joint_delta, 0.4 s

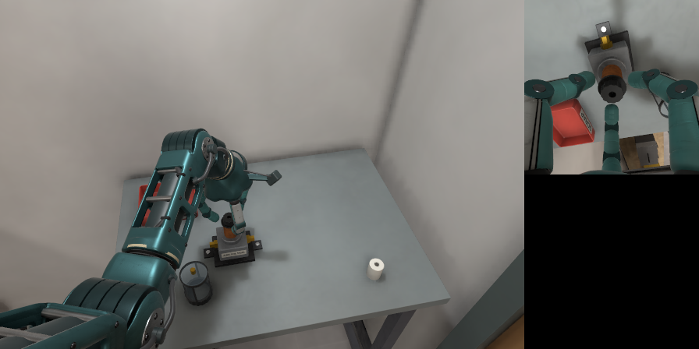R joints 38 28 72 -18 -64 -153, 472 -343 121, 0 0 -100, -46 89 0, 44, tips 0 -30 152, 26 15 152, -26 15 152. Torso joints 843. Base. Camera 21 -185 716, 63 -33 -71, -47 -88 -1

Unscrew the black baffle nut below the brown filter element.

R488541432415434693500t500499500i500500501m500500501 B500500500
